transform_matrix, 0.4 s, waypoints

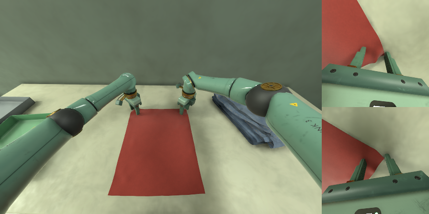R 628 -147 813, 0 0 -100, 71 -71 0, 50. L 627 161 813, 0 0 -100, 70 71 0, 50. Base. Head 0 46. Camera 174 0 1307, 70 0 -72, 0 -100 0
right matrix: 0.705 0.709 0.003 0.628 0.709 -0.706 0.002 -0.147 0.003 0.000 -1.000 0.813; gripper: 0.050
left matrix: -0.710 0.704 -0.001 0.627 0.704 0.710 -0.001 0.161 0.000 -0.001 -1.000 0.813; gripper: 0.050
base: 0.000 0.000 0.000
head: 0.000 0.798

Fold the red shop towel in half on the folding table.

right matrix: 0.705 0.709 0.000 0.626 0.709 -0.705 -0.006 -0.145 -0.004 0.004 -1.000 0.811; gripper: 0.038
left matrix: -0.710 0.704 -0.001 0.624 0.704 0.710 -0.001 0.160 0.000 -0.002 -1.000 0.811; gripper: 0.040
head: 0.000 0.799
